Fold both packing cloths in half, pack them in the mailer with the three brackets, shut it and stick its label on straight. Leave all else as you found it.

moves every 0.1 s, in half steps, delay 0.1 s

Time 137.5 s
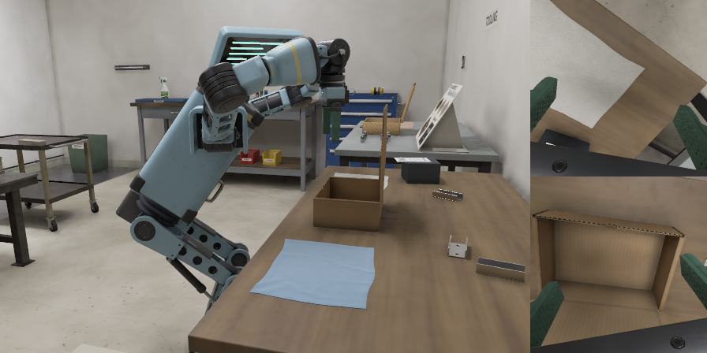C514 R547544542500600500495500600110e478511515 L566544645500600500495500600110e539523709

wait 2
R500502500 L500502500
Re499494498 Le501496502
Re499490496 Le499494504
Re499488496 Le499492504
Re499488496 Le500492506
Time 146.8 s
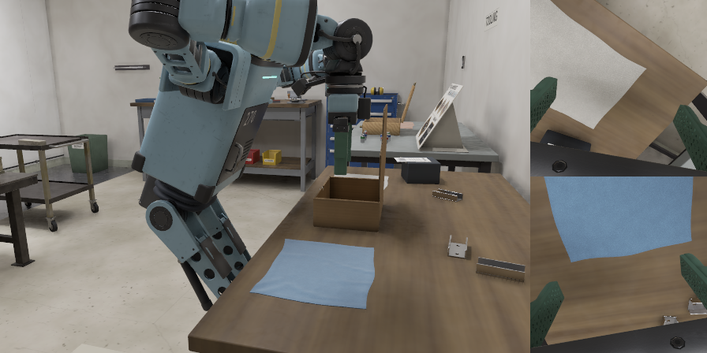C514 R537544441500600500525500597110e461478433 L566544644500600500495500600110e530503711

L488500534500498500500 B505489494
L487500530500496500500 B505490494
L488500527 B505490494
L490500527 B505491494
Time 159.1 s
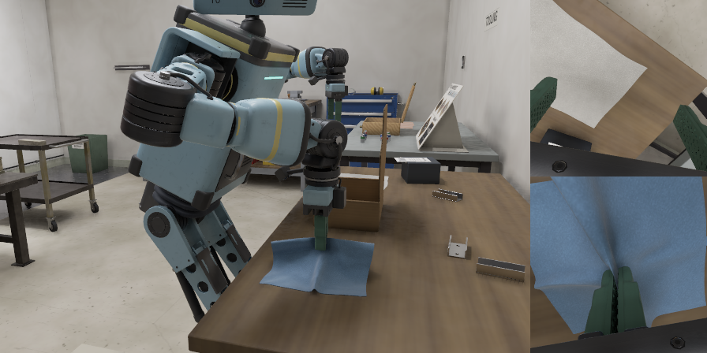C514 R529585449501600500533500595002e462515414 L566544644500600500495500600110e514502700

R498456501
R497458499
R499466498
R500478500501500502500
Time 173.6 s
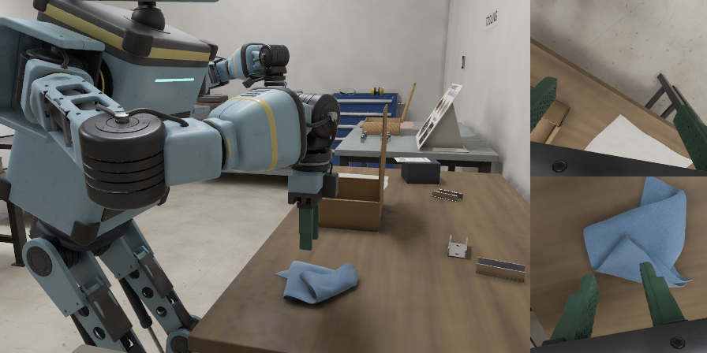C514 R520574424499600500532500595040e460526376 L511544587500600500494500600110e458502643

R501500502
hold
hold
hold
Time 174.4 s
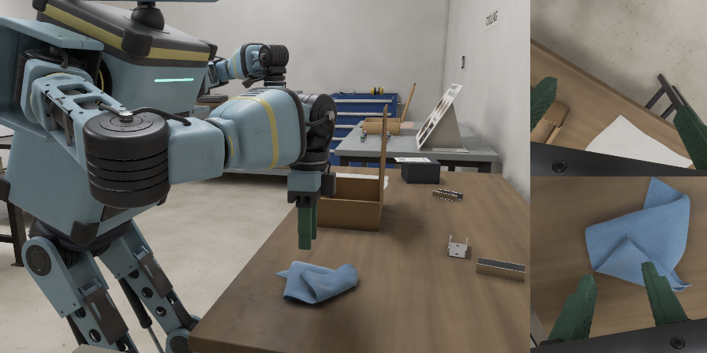C514 R519574425500600495526505596043e461526377 L510544587500600500494500600110e458502643

R494502506480474498500
R492504507478474499496
R492504507478474499500
R494504506480474498500e519480512
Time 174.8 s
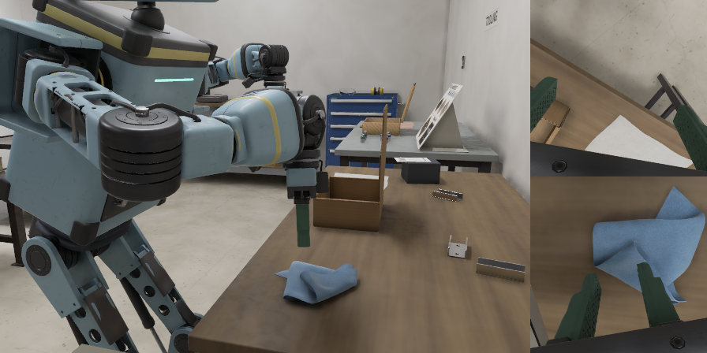C514 R518575426503598480507519598035e464525379 L510544587500600500494500600110e458502643

R494504506481474500500e518478509
R494504506481474500500e517478511
R493506505480474498500e514482510
R497504503480474498497e517476511
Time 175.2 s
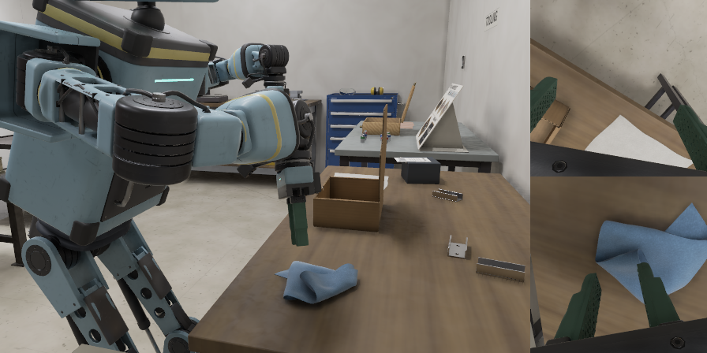C514 R517575427509594467488534593035e468521381 L510544587500600500494500600110e458502643

R494508502479474501507
R497504503480474498500e517478513
R496506501482474496500
R497506499480474492500
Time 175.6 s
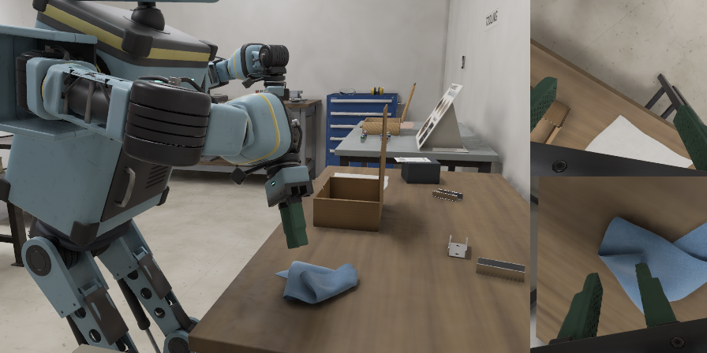C514 R516577428517588456471547583032e471517384 L510545587500600500495500600110e458502643

R498508501482476490500
R501508502483476487500
R500508500485476486503
R500508500484476484500
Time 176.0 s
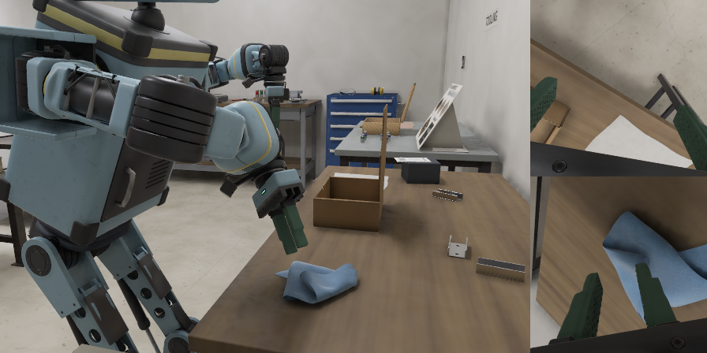C514 R515579428533579449461561569032e473516385 L510544587500600500495500600110e458502643

R500510500484476484496
R501512502484476484500e505498507
R503512501484476484500
R503512501484476484500
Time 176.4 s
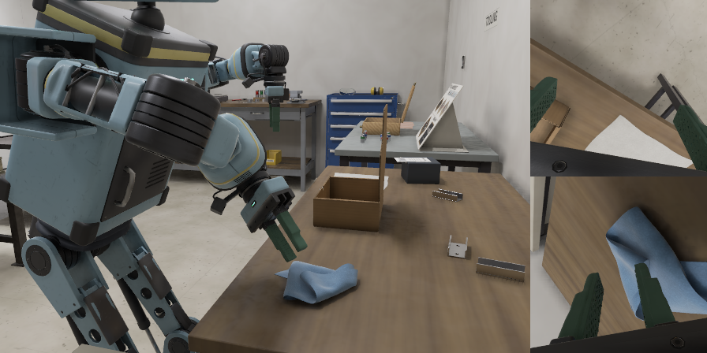C514 R516581428551568448457573553031e473517386 L510544587500600500494500600110e458502643

R501514502483476487500
R501512502483476487500
R501512502484474484500
R500512500485476486500
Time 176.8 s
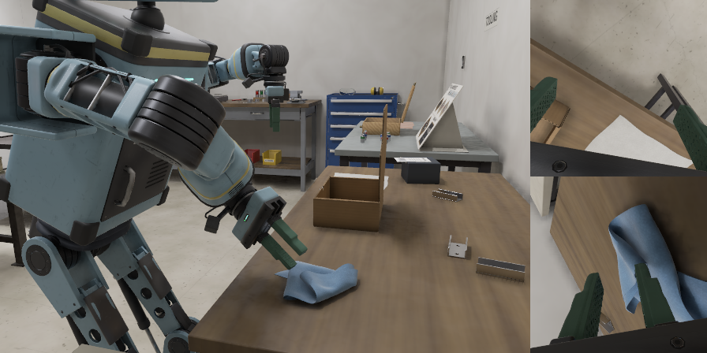C514 R516584428567555451458583535031e474518387 L510544587500600500494500600110e458502643

R500510500488482489500
R500508500491488493500
R500504500496492495500
hold
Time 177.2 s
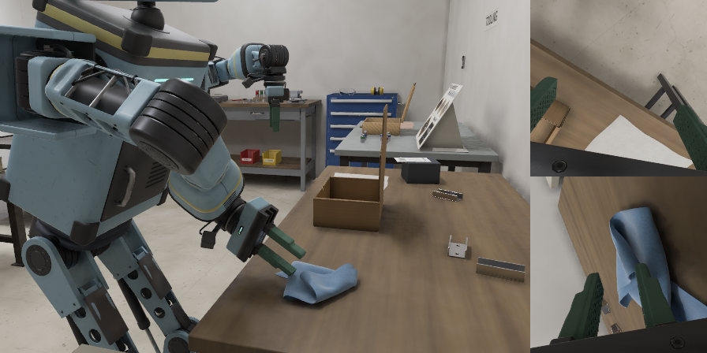C514 R516586428577546455460589523031e474519388 L510544587500600500494500600110e458502643

R500500500500500500500
hold
R500502500
R500506500
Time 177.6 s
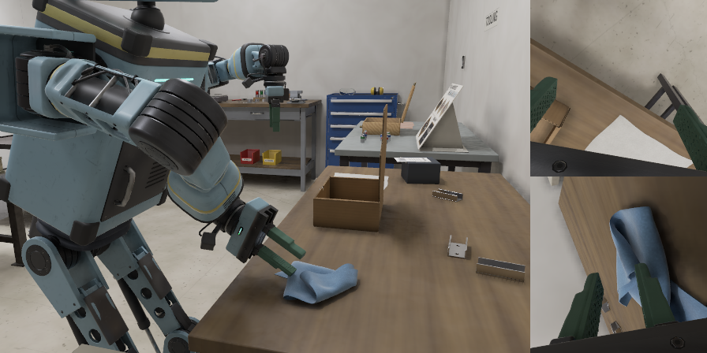C514 R516586428577545456461589523031e474519388 L510544587500600500494500600110e458502643

R502508499e496512499
R502512499e493520498
R504516499e491524499
R508516499500502500500
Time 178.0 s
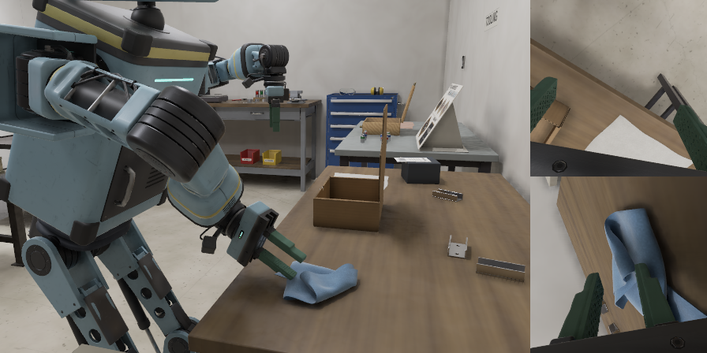C514 R516588428577546456460589523031e473521387 L510545587500600500495500600110e458502643

R511512496
R513506493
R514502491e490506491
R516500490e487510488
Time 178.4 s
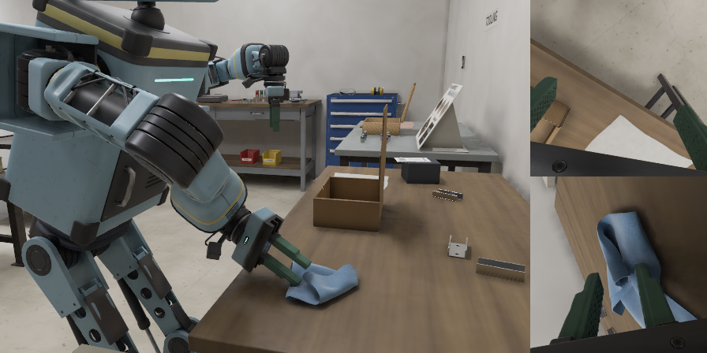C514 R519590427577545455461589523031e473523387 L510544587500600500494500600110e458502643

R514500491e487510488
R511500494e491504493
R509500495
hold
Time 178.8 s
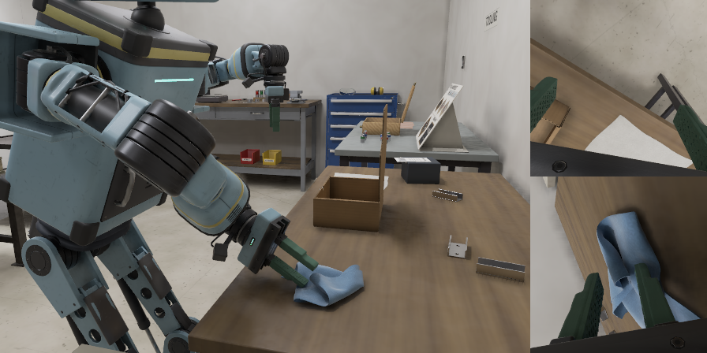C514 R521590426577546455461589523031e470525385 L510544587500600500494500600110e458502643

hold
hold
R502498499502500506500
R504496501504500511505
R504496501508500518500
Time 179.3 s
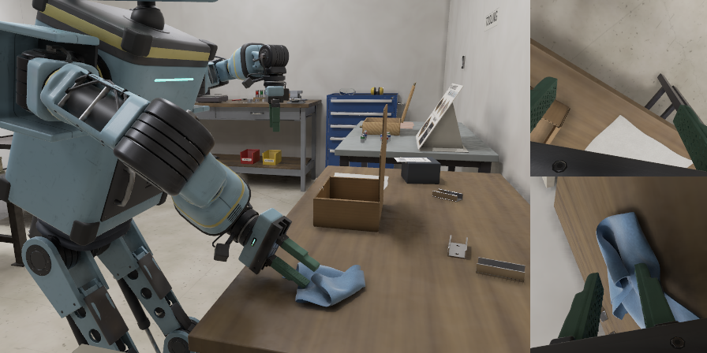C514 R522590425576547455459588523031e470524385 L510544587500600500494500600110e458502643

R504496501512498521500
R506498500514498523500
R508500499514500523500
R508502497512500523500
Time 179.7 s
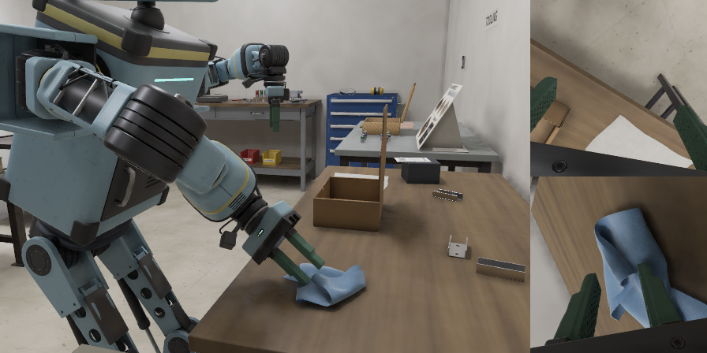C514 R523589425569561460447579530036e468520381 L510544587500600500495500600110e458502643

R508502497512500523504e496472489
R508504497513500525500
R508504497512500523497
R506502498510500518500
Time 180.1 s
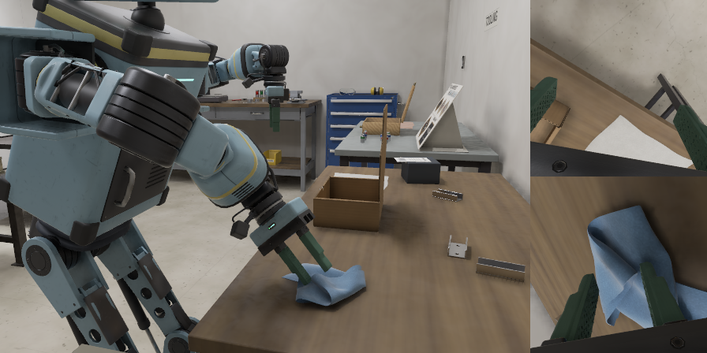C514 R525590425556576467434565537040e467514379 L510545587500600500495500600110e458502643

R501500497508500512500
R500500500505500507500
R500500500
hold
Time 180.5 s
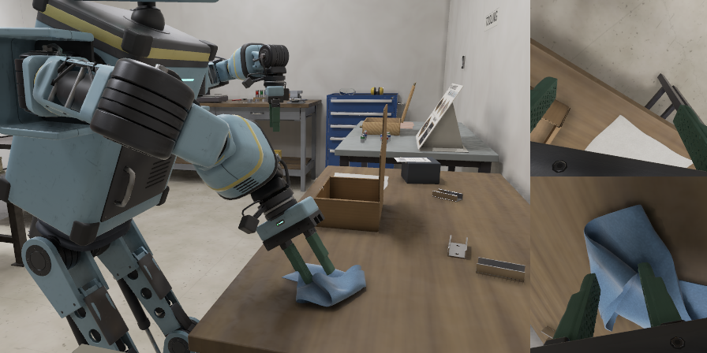C514 R525590425549583472428556541037e466512378 L510544587500600500495500600110e458502643

hold
R500504500506502511500
R499508498510502518493
R500506500509500514500
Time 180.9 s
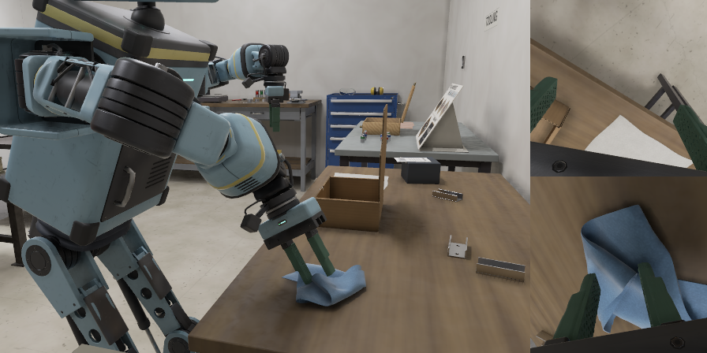C514 R525591424544586474426551543037e466512378 L510544587500600500494500600110e458502643

R496504501504500505485
R493504505
R491504505500500500490
R493504505500500500490
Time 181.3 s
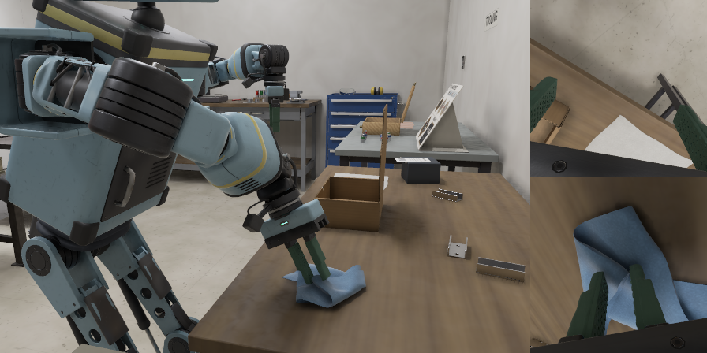C514 R524592425541588476424547544016e466512377 L510544587500600500494500600110e458502643

R492506503500500500496
R492506503
R492504503500500500495
R494504502
